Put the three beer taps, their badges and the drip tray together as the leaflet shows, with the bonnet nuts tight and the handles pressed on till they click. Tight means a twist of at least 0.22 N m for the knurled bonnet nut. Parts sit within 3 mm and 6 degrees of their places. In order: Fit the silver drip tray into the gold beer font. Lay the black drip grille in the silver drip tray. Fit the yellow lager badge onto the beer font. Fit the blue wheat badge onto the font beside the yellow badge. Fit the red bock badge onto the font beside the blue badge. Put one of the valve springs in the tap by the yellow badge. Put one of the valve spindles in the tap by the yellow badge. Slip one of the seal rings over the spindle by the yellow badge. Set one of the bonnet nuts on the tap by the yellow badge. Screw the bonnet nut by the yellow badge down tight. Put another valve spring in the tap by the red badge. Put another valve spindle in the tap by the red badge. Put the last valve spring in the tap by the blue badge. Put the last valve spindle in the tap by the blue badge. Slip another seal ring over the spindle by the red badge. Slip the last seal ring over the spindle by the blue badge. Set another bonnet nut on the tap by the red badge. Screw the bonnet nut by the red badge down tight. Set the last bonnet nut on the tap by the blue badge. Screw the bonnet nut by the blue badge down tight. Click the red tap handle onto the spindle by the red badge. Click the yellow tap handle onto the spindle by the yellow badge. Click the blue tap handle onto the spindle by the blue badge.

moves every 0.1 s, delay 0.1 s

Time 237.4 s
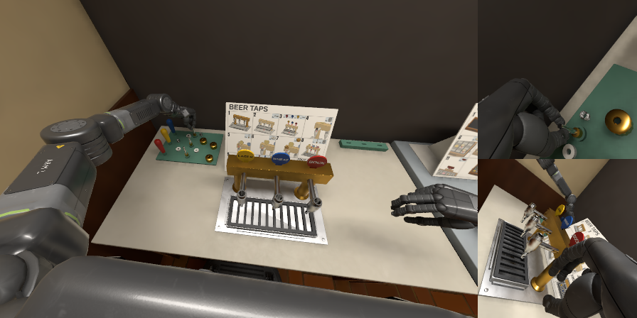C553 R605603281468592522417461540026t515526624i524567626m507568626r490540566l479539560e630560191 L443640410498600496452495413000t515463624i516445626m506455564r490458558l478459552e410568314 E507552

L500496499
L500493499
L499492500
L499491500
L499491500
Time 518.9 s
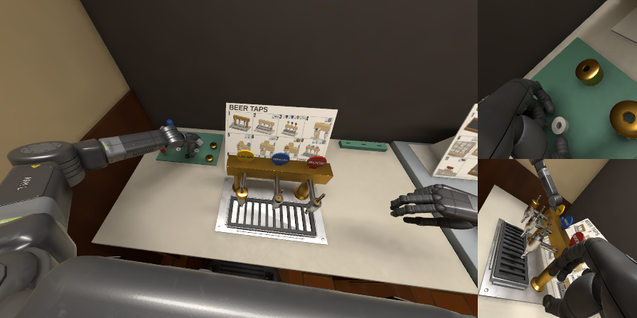C553 R605604281468592522417461540026t515526624i524567626m507568626r490540566l479539560e630561192 L448656384499600495478495403022t517478606i517427607m506457574r490460566l479461560e396574303 E507552

L500503501
L500503500
L500503500
L499503500
L499503500
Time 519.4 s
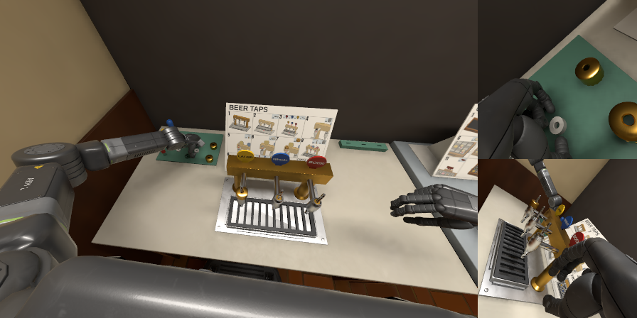C553 R605604281468592522417461540026t515526624i524567626m507568626r490540566l479539560e630561192 L448658385499600495480495402022t517478606i517427607m506457574r490460566l479461560e396575303 E507552

hold
L499502500i500500501
hold
L499500500
Li499500501
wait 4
Lt500499500i500502501
Lt501495500i501505500
hold
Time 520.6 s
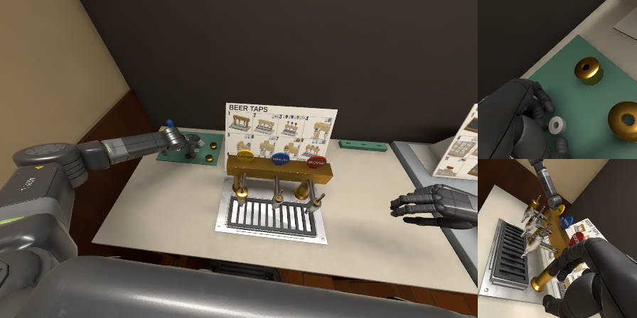C553 R605604281468592522417461540026t515526624i524567626m507568626r490540566l479539560e630561192 L448658385499600495480495402021t516478606i517428608m506457574r490460566l479461560e396575303 E507552

Li501505500
Li500505500
Lt500499500
Lt500498500i500504500
Lt500497500i500504500
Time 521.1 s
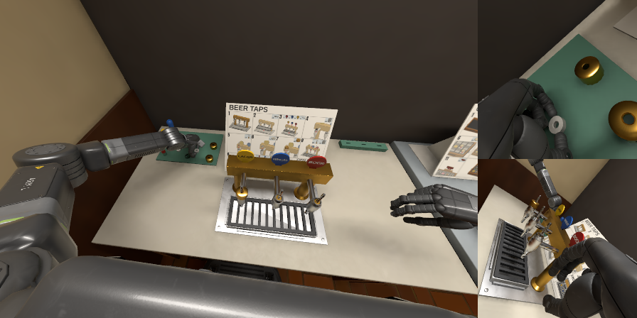C553 R605604281468592522417461540026t515526624i524567626m507568626r490540566l479539560e630561192 L448658385499600495480495402012t517473606i518435607m506457574r490460566l479461560e396575303 E507552

Lt500499500i500500501
Lt500499499i500502499m500500499r500500499l500500499
L499501500t500497499i500503499m500500497r500500497l500500497
hold
Lt501496499i501504499m500500497r500500497l500500497
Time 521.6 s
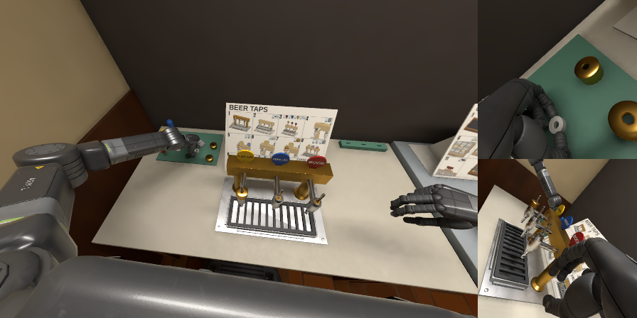C553 R605604281468592522417461540026t515526624i524567626m507568626r490540566l479539560e630561192 L448658385499600495480495402010t517472606i518437607m506457573r490460565l479461559e396575303 E507552

L499501500m500500497r500500497l500500498
Lm500500497l500500498
Lt500497499m500500497r500500497l500499498
hold
Lm500500497r500499498l500499498
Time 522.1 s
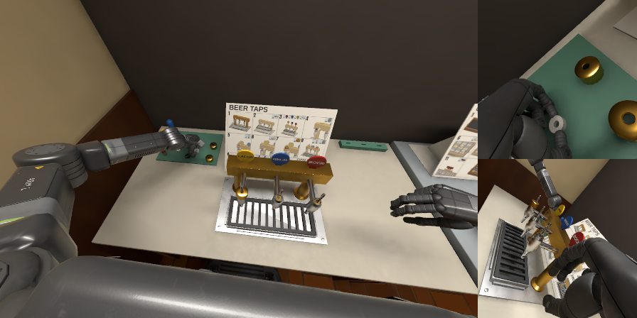C553 R605604281468592522417461540026t515526624i524567626m507568626r490540566l479539560e630561192 L448658385499600495480495402009t518471606i518437607m506457568r491460560l479460554e396575303 E507552

hold
hold
Lm500499499r499499498l500499499
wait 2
L500497500
L500495500
L500492501
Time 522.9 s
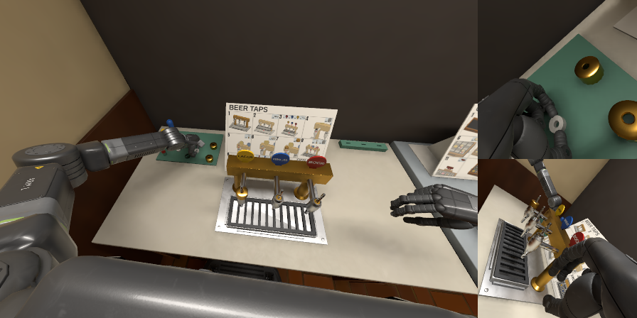C553 R605604281468592522417461540026t515526624i524567626m507568626r490540566l479539560e630561192 L448658384499600495480495402010t518471607i518437608m506456565r490458557l478458552e396575303 E507552

L500492501
L500491501
L500491500
L499491500
L499492500
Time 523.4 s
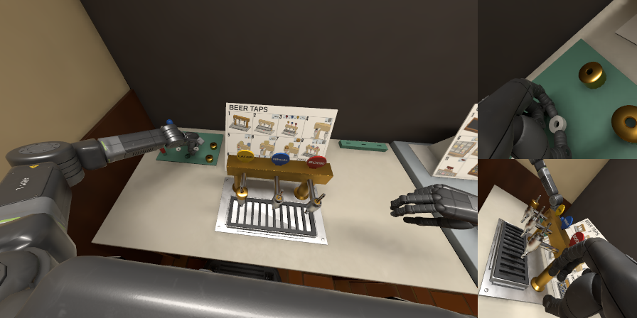C553 R605604281468592522417461540026t515526624i524567626m507568626r490540566l479539560e630561192 L448654385499600495480495402010t518471607i518436608m506456565r490458557l478458552e395574302 E507552

L499492501
L499492501
L499494501
hold
hold
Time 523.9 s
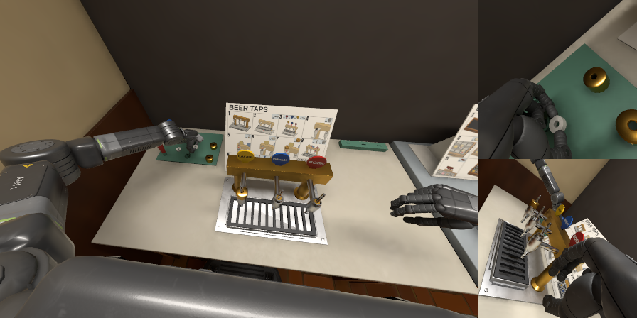C553 R605604281468592522417461540026t515526624i524567626m507568626r490540566l479539560e630561192 L448650385499600495480495402010t518471607i518436608m506456565r490458557l478458552e394572302 E507552

hold
L501493499500501500500
L502485498500502500500
L504475496500503500500
L505470494500505500500
L507466491500508500500
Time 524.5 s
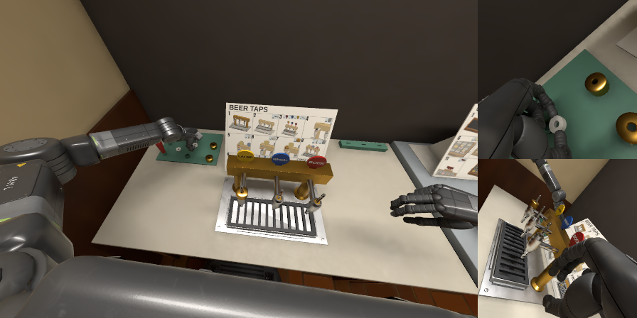C553 R605604281468592522417461540026t515526624i524567626m507568626r490540566l479539560e630561192 L449645384499600495478495403010t518471607i518436608m506456565r490458557l478458552e393570301 E507552

L508463488499510500500e490480495
L510461485499511500500
L511462484500511500500
L512463482500512500500
L513464480499513500500
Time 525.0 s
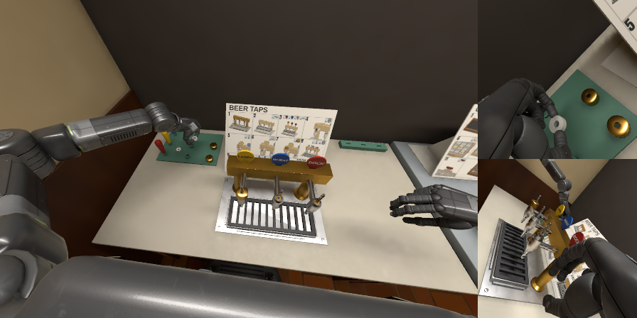C553 R605604281468592522417461540026t515526624i524567626m507568626r490540566l479539560e630561192 L453630379498600495464495407010t518471607i518436608m506456565r490458557l478458552e388562299 E507552

L514466478499513500500
L515470477499512500500
L516473476500512500500
L517474475500513499500e496488496
L518475473500513500500
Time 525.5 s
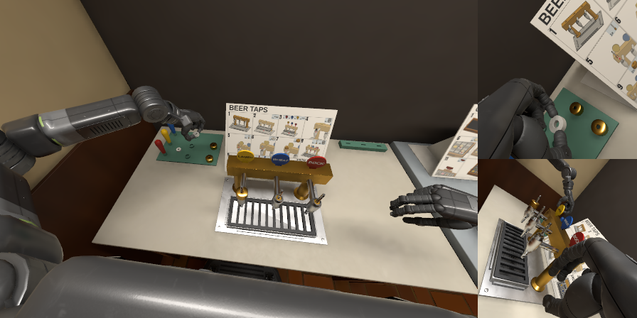C553 R605604281468592522417461540026t515526624i524567626m507568626r490540566l479539560e630561192 L462612367497600496444495417010t518470607i518437608m506456565r490458557l478458552e385556296 E507552

L518476472499513500500
L519477471499513500500
L520479471499513500500
L521482470499513500500
L521484469500513500500
